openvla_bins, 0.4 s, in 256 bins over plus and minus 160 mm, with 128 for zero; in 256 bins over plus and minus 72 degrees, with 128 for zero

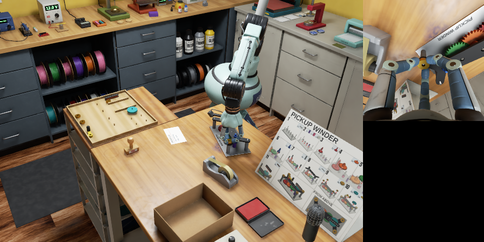R 207 83 1560, 0 83 56, 77 -35 53, 19, tips 0 -18 145, 17 5 145, -11 12 144. Base. Camera 1824, 1 -83 -56

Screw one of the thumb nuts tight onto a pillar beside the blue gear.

127 128 128 128 134 132 7 128 128 128 127 131 128 126 124 127 128 128 128
